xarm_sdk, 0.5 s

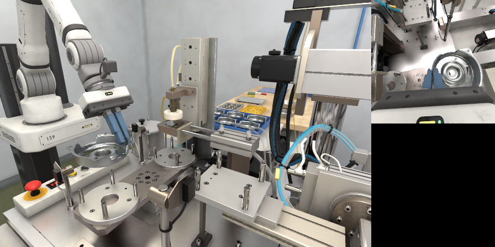R 655 -79 1108, 55 -7 -83, -12 -99 0, 4. Camera 1045 -386 1316, -53 78 -34, 83 56 0
arm.set_servo_cartesian([654.9, -79.2, 1107.6, 179.9, -33.5, -6.6])
arm.set_gripper_position(30)

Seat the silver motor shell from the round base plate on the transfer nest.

arm.set_servo_cartesian([708.9, -59.5, 1128.6, 179.7, -33.6, -6.5])
arm.set_gripper_position(3)
